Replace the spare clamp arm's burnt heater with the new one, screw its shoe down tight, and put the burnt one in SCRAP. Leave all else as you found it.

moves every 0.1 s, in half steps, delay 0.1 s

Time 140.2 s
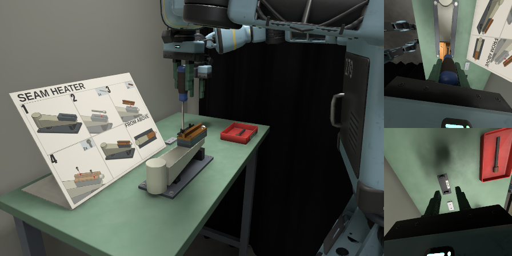C519 R506562523500600500589500454035e582495518 L496539439500600501421500561029e512487363

hold
L500506498498508502500
L502508498498548502500
L502510498498592502500
L502510498496610502500
L502512498496616502500
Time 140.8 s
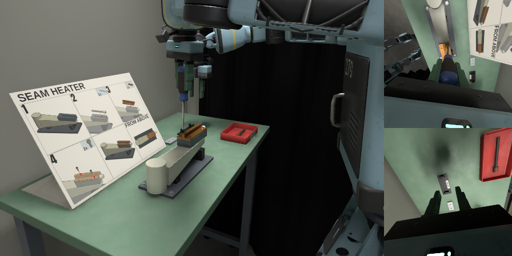C519 R506562523500600500589500454035e582495518 L497539439500600501446499584029e512487363

L500512498496618500500
L498512496498616500500
L498512496498616500500
L498512496498614500500
L498512498498614500500
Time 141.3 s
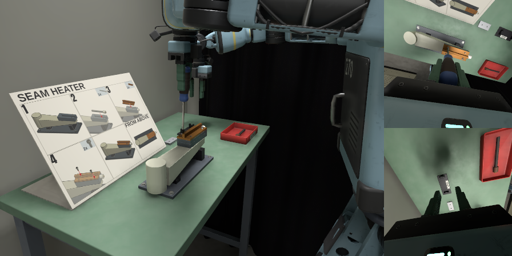C519 R506562523500600500589500454035e582495518 L497539438500600501548500588029e512488363

L498512498498618500500
L498512498498618500500
L498512498498616500500
L498512500498614500500
L496512500498616500500
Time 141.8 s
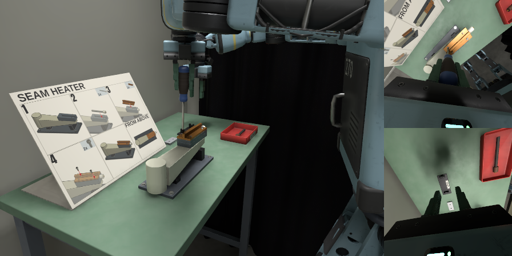C519 R506562523500600500589500454035e582495518 L496539438500600501600500500029e511489362

L498512500498618500500
L498512500498616502500
L498512502498616502500
L498512502496616500500
L498512502496618500500
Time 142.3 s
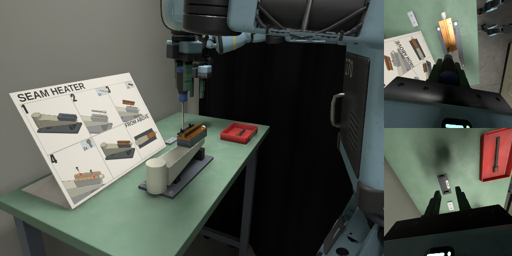C519 R506562523500600500589500454035e582495518 L496539438499600501549501413029e511490363

L498512502498616500500
L500512502498616500500
L500510502498608500500
L500500502498568500500
L500492500498518500500
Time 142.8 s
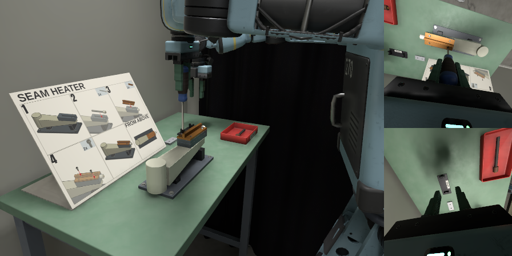C519 R506562523500600500589500454035e582495518 L496539439500600500448500414029e512490364

L500488498500458500500
L500492496502412500500
L500498496502392500500
L500500498502390498500
L500500498502388498500
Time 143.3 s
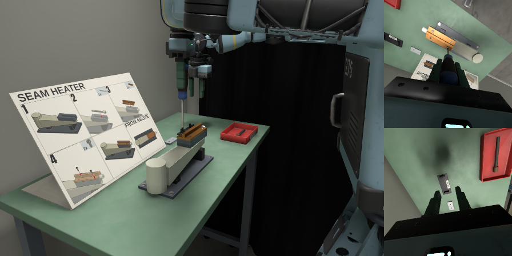C519 R506562523499600500589500454035e582495518 L495537438499600500490500401029e512489363

L502502498500388500500
L502502498500388500500
L502500500502390500500
L502500500502388500500
L502500500502386500500
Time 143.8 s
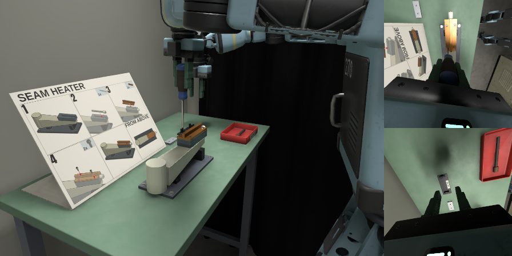C519 R506562523499600500589500454035e582495518 L496538438499600500581500441029e512489363

L502500500502388500500e498490498
L502500500502388498500
L504502500502388498500
L502500500502388500500
L502500502502388500500
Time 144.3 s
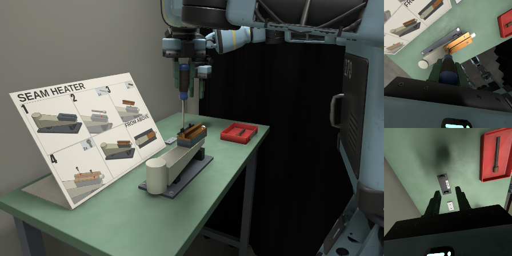C519 R506562523500600500589500454035e582495518 L497538438500600500591500542029e511487362

L502500502502386500500
L502500502500386498500
L500500502500388498500
L500500504502388500500
L500500504502388500500
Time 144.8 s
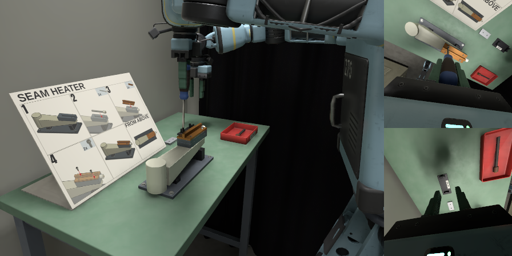C519 R506562523500600500589500454035e582495518 L497538439500600500508500600029e512486363

L498500502502388500500
L498502500500394500500
L500502500500426498500
L500506500500464498500
L498512500500486500500
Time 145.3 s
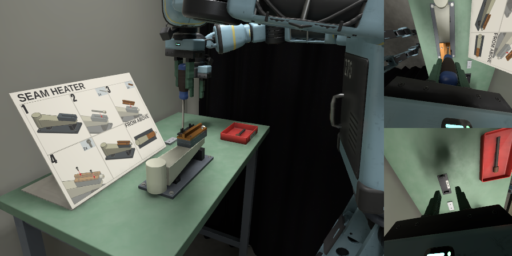C519 R506562523500600500589500454035e582495518 L497538439500600500425500566029e512485364

L500514500
L500510500
hold
hold
hold
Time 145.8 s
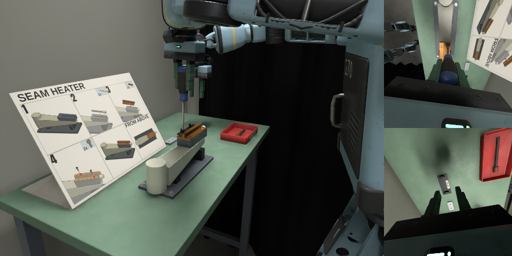C519 R506562523500600500589500454035e582495518 L496539439500600500421499561029e512486364

L500508498500548500500
L502508498498596500500
L502510498498614500500
L502510498498616500500
L500512496498618500500
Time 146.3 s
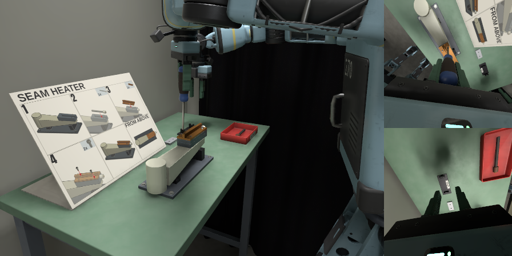C519 R506562523500600500589500454035e582495518 L497539439499600500474500597029e512487363

L500512496498616500500
L500512496498616500500
L498512498498616500500
L498512498496616500500
L498510498496616500500
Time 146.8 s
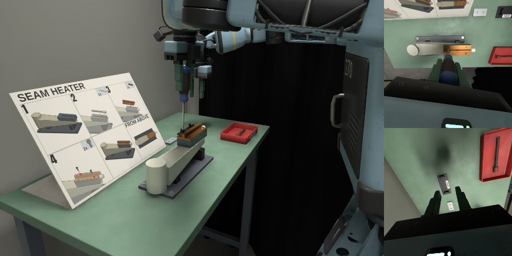C519 R506562523500600500589500454035e582495518 L497539438499600501573500568029e511488362

L498512498498616500500
L496512498498616500500
L496510498498616500500
L496510500496616500500
L496510500496616500500
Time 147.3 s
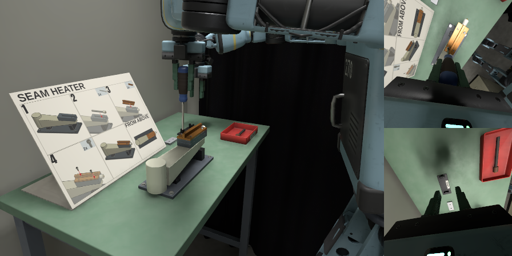C519 R506562523500600500589500454035e582495518 L496539438499600501595501469029e511489362

L498510500498616500500
L498510500498618500500
L498510502498616500500
L498510502498616500500
L500510502498614502500
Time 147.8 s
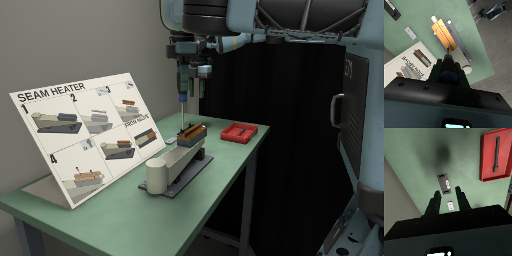C519 R506562523500600500589500454035e582495518 L496539438500600501518501402029e511490363

L500512502498616502500
L500510502498608502500
L500500502498568500500
L500492502498518500500
L498488500500460500500
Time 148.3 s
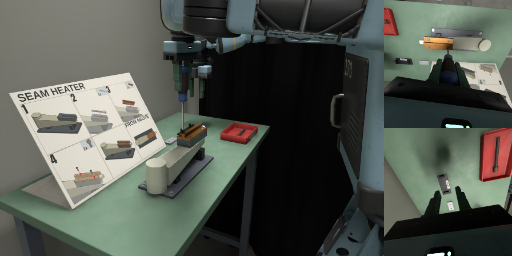C519 R506562523500600500589500454035e582495518 L496539439500600500440500420029e511490363

L500490498500412500500
L500498496502390500500
L500500496502390500500
L498500496502390498500
L502500498502388498500e502492498
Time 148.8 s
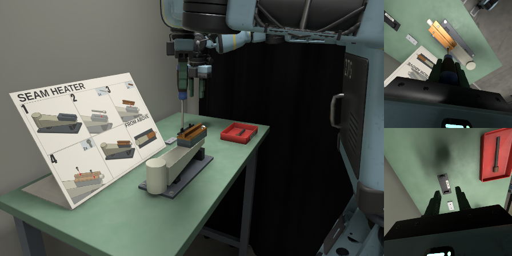C519 R506562523499600500589500454035e582495518 L495538438499600500520500402029e511489363

L502500498502386500500
L502500500502388500500
L502504498502390498500
L502502500502388498500
L502498500500388500500
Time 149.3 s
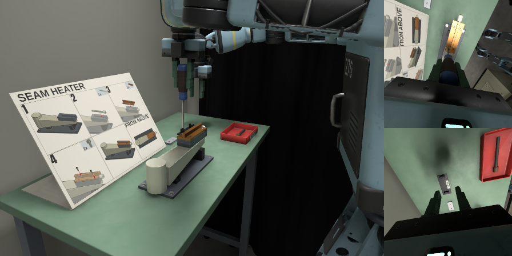C519 R506562523500600500589500454035e582495518 L496538438500600501595500469029e511488362

L504500500500388500500
L504500500502388500500
L502502502502388500500
L500500502502388498500
L502500502502388498500
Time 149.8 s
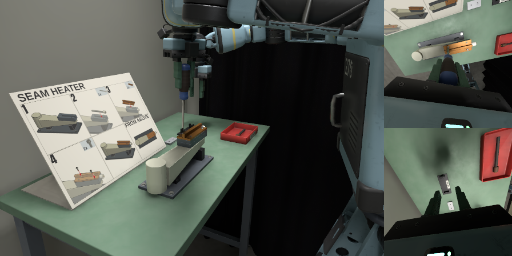C519 R506562523500600500589500454035e582495518 L497538438499600500573500568029e512487362

L502500502500388500500
L502500502500388500500
L500500504502388500500e502488502
L498500504502388500500
L498500502502388498500
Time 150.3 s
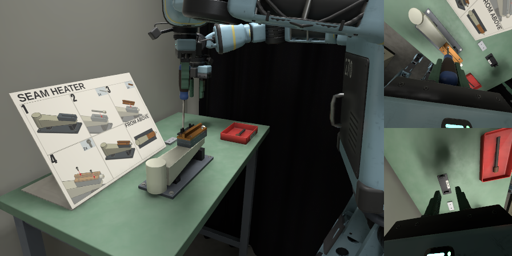C519 R506562523500600500589500454035e582495518 L497538439499600500477500597029e512485363

L500500502502394498500
L498502500500428500500
L500506500500462500500
L500510500500486500500
L500514500
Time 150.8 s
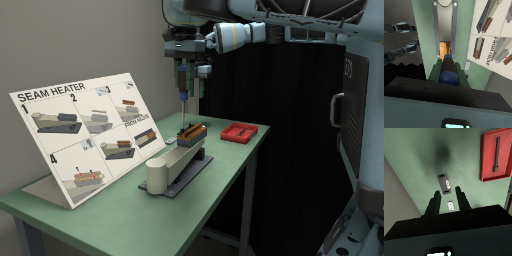C519 R506562523500600500589500454035e582495518 L497539439500600500421500562029e512484364

L500510500
hold
hold
hold
L500508498500548500500
L500508498498596500500
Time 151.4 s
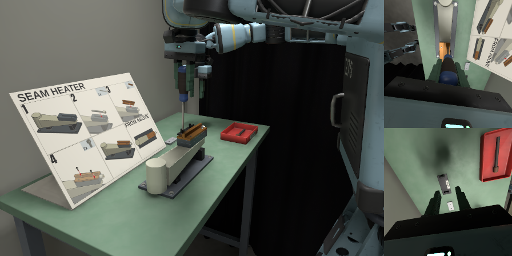C519 R506562523500600500589500454035e582495518 L496539439499600500421499561029e512485364

L500510498498614500500
L500510498498614500500
L500512496498616500500
L500512496498616500500
L500512496498616500500
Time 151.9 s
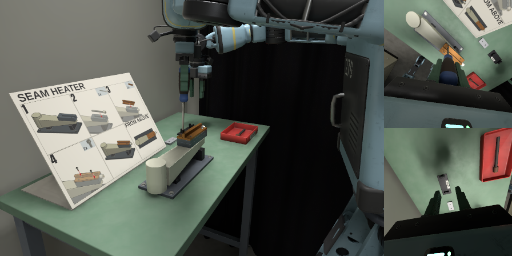C519 R506562523500600500589500454035e582495518 L497539439499600500506500600029e512486363

L498510498498616500500
L498510498498618500500
L498510498498616500500
L498510498498614500500
L498510498498614500500
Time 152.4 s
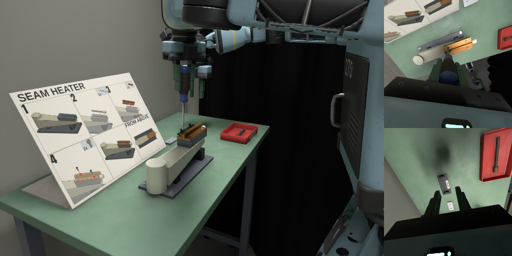C519 R506562523500600500589500454035e582495518 L496539438499600501591500541029e511488362

L496510498498616500500
L496510500498616500500
L496510500496616500500
L498510502496616502500
L498510500498616500500
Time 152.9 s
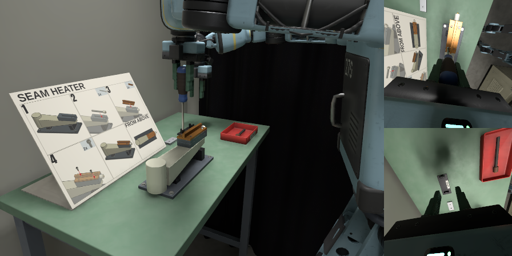C519 R506562523500600500589500454035e582495518 L496539438500600501580501440029e511489363

L498510500498616500500
L498510502498616500500
L498510502496616502500
L500510502498616502500
L500510502498608500500
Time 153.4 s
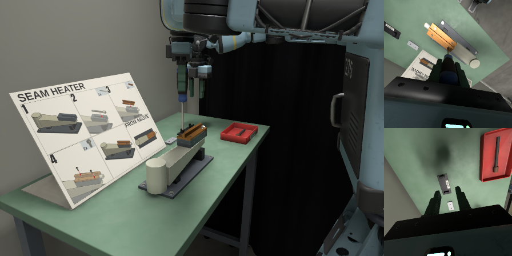C519 R506562523500600500589500454035e582495518 L496540439500600501486500401029e512490363

L500500500498570500500
L500492500498520500500
L498488498500458500500
L500490498500412500500
L500496498502392500500
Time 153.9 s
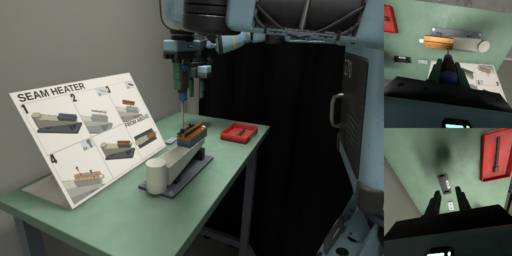C519 R506562523500600500589500454035e582495518 L495538439500600500451500413029e512489364

L500500498502390500500
L500502498502388500500
L502502498502388498500
L502500498502388498500
L502500498502388500500e500490498
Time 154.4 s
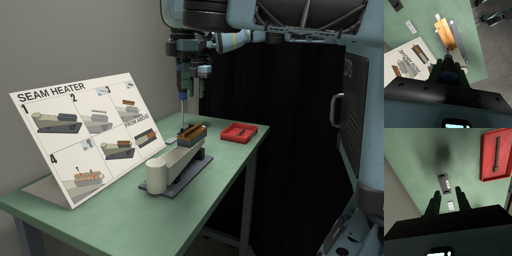C519 R506562523500600500589500454035e582495518 L496538438500600500550500413029e511489363

L502500498502386500500
L502500498502388498500
L502502500502388498500
L502500502500388500500
L504500502500388500500
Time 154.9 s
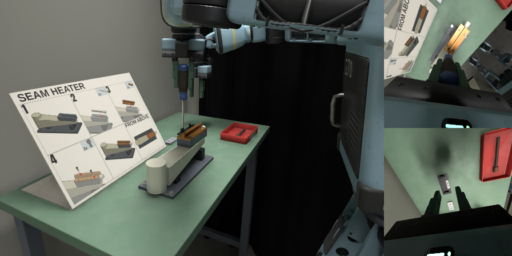C519 R506562523500600500589500454035e582495518 L496538438500600501600500501029e511487362

L502500502502388500500
L502500502502388500500
L500500500502386498500
L500500502502388498500
L500500502500388500500
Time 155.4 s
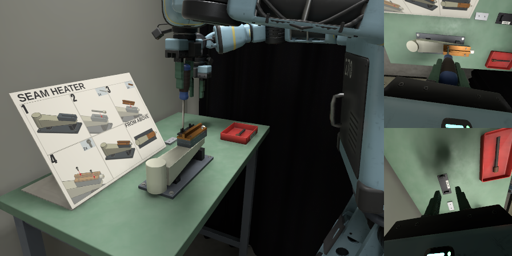C519 R506562523500600500589500454035e582495518 L497538438500600500549500587029e512486363

L502500502500388500500
L500500502502388500500e502488502
L498500502502386500500
L498500502502394498500
L500502502500426498500
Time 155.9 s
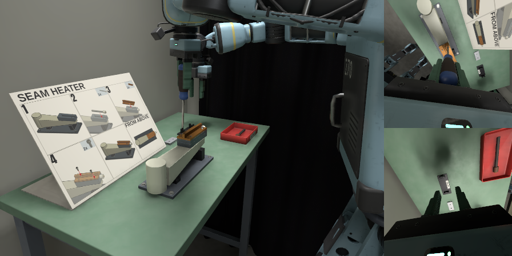C519 R506562523500600500589500454035e582495518 L496538439499600500448499586029e512484363

L500506500500464500500
L500510500500486500500
L500514500
L500510500
hold
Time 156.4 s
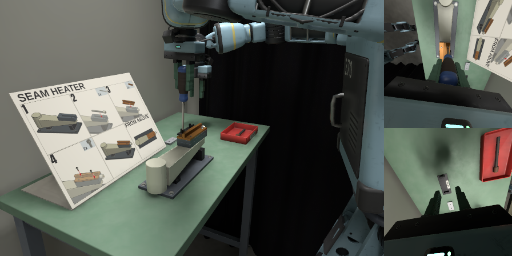C519 R506562523500600500589500454035e582495518 L496539439500600500421500561029e512484364

hold
L500508500498548500500
L502510498498596500500
L502510498498614500500
L500512496498616500500
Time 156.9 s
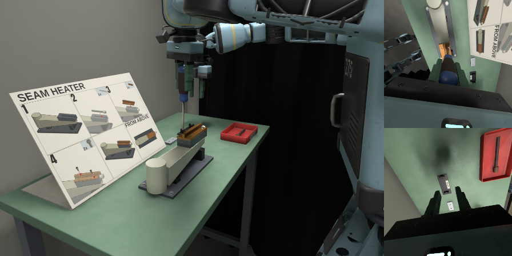C519 R506562523500600500589500454035e582495518 L497540439499600500446500584029e512485364

L500512496498616500500
L500512496498616500500
L500512498498616500500
L498512498498614500500
L498512498498616500500
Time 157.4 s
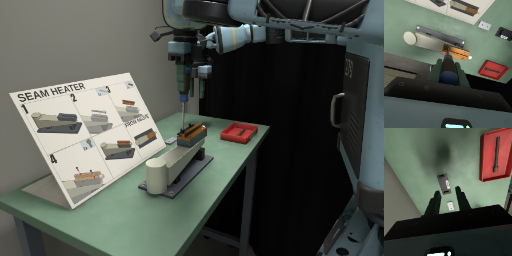C519 R506562523500600500589500454035e582495518 L497540439499600500548500588029e512486363

L498512498498616500500
L498512498498616500500
L496512498498616500500
L496512498498618500500
L496512500496616500500
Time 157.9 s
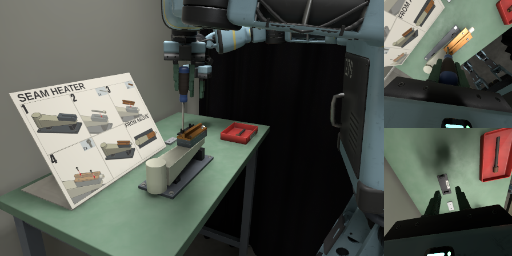C519 R506562523500600500589500454035e582495518 L496540438499600501600501501029e511488362

L498512500496620500500
L498512500498614500500
L498512500498588500500
L500500500500478500500
hold
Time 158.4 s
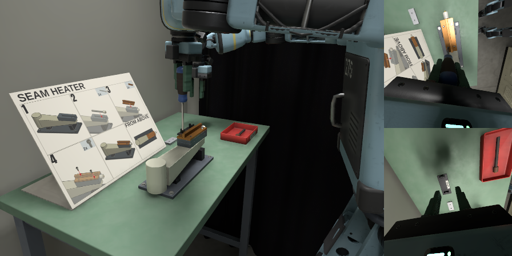C519 R506562523500600500589500454035e582495518 L496540438500600501558501419029e511489362

hold
hold
hold
L500488500
L500476500500490500500
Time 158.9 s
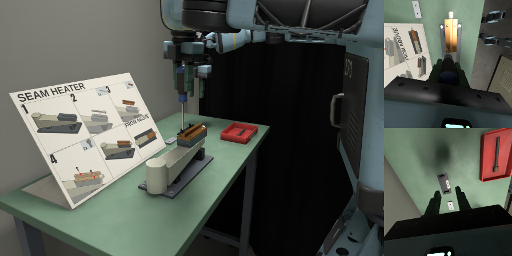C519 R506562523499600500589500454035e582495518 L496540438499600500574501433029e511489362

L500464500500454500500
L502454500502414498500
L508450505502398500500
L517494508500396498500
L520512520498396498500
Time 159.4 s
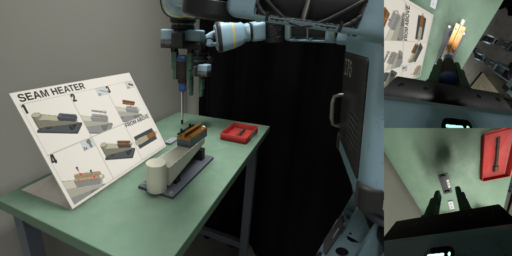C519 R506560523499600500589501454035e582494518 L496531439499600501598501479029e512484363

L524504528500396498500
L533500533500398500500
L539500536502396500500
L541500538502396500500
L537502538500396498500
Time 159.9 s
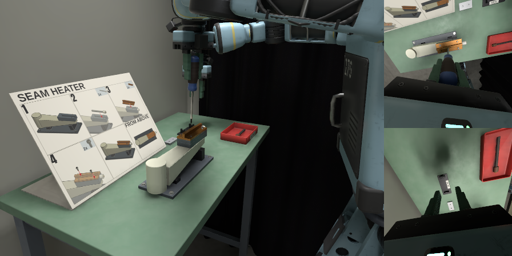C519 R506562523500600500589500454035e582495518 L504533446500600500572500569029e515483370

L533502537500394498500
L527500533502394500500
L520500522502396500500
L513500515502396500500
L505504509500396498500
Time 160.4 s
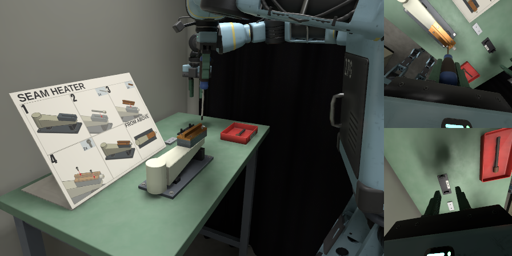C519 R506562523500600500589500454035e582495518 L512533455500600500482500598029e520482378

L500508504500400498500
L500506500500432500500
L500500500500464500500
L500498500500486500500
hold
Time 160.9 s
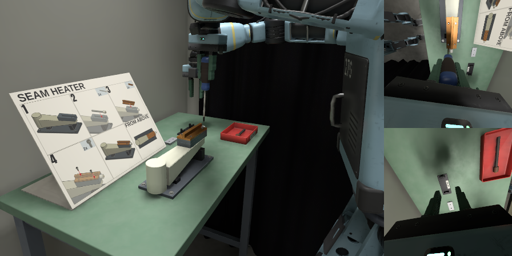C519 R506562523500600500589500454035e582495518 L513534456500600500422500562029e521481379

hold
hold
L495510491
L489518487
L491516489
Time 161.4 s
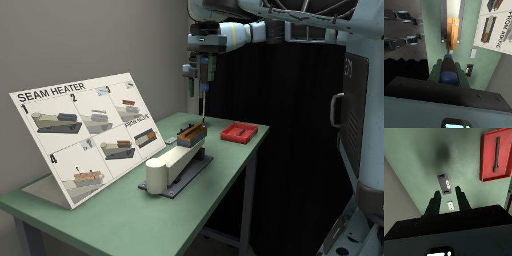C519 R506562523500600500589500454035e582495518 L512535455500600500421500561029e520482379

L496508496
L500510500
L502514500
hold
hold
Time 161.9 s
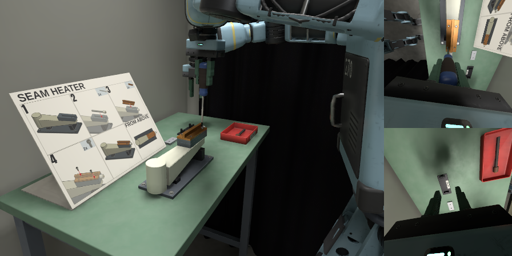C519 R506562523500600500589500454035e582495518 L512538454500600500421500561029e519483377

hold
hold
L500498500
L500492500
hold
hold
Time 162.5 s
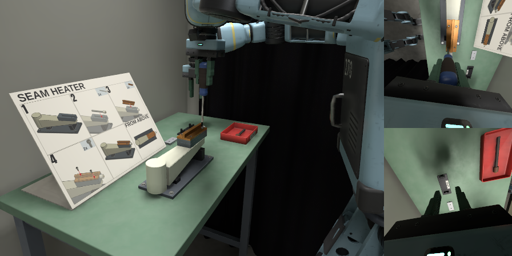C519 R506562523500600500589500454035e582495518 L511538454500600500421500561029e519483377

L500508500
L500514500
R500502500 L500510500
L500508500
hold
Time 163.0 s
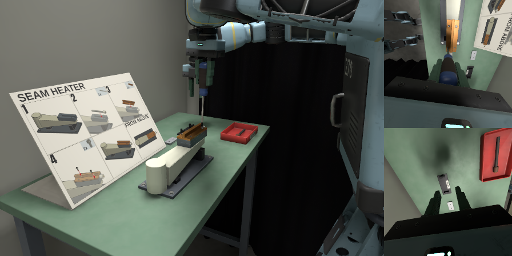C519 R506562523500600500589500454035e582495518 L512538454500600500421500561029e519483377

hold
L500498500
L500492500
L498492498
L498496498
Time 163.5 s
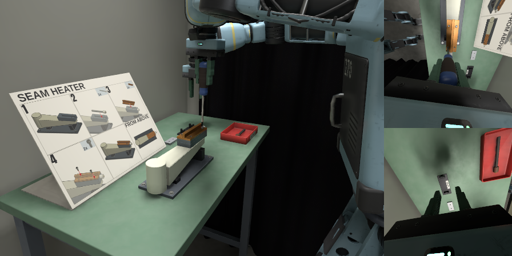C519 R506562523500600500589500454035e582495518 L511537454500600500421500561029e519483377

L498508498
L500514500
L500510500
L500508500
hold
hold
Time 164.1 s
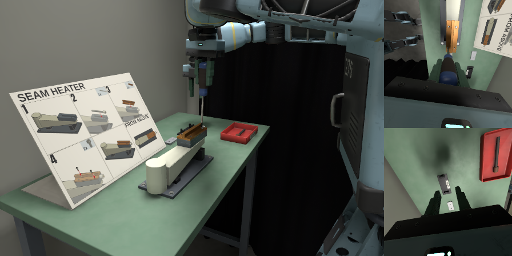C519 R506562523500600500589500454035e582495518 L511538454500600500421500561029e519483377

L500500500
L500492500
L502492504
L505496507
L506508505
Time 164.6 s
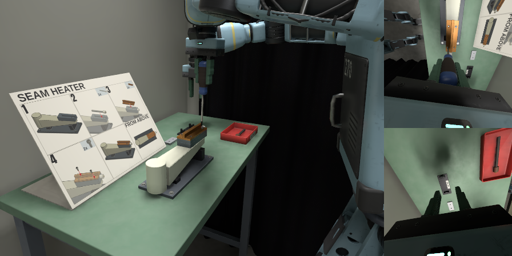C519 R506562523500600500589500454035e582495518 L511537454500600500421500561029e519483377

L502514502
L498510500
L500504500
hold
hold
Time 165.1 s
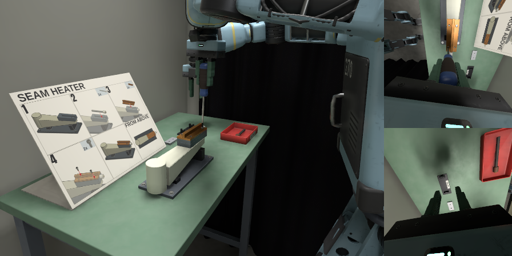C519 R506562523500600500589500454035e582495518 L512539454500600500421500561029e519483378

L500506500500546500500
L500506498500594500500
L500508498500614500500
L500508498500616500500
L500508498500616500500
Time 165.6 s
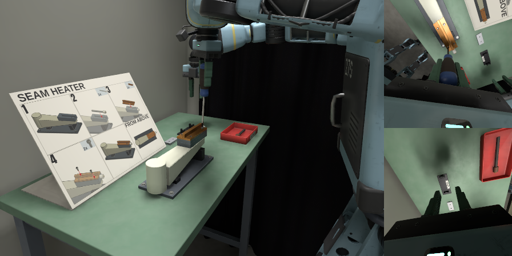C519 R506562523500600500589500454035e582495518 L512539454500600500475500597029e519484377

L498508498500614500500
L498508498500614500500
L498508498500614500500
L498508498500616500500
L498508498500616500500
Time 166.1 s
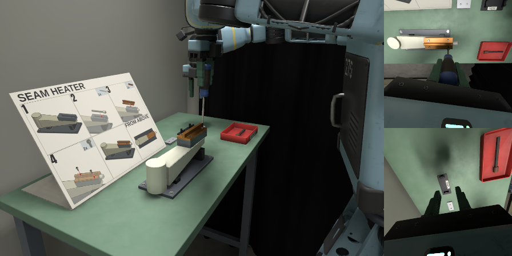C519 R506562523500600500589500454035e582495518 L512539453500600500572500569029e518486376

L496508498500616500500
L496506500500616500500
L496506500500616500500
L496506502498614500500
L496506502498614500500
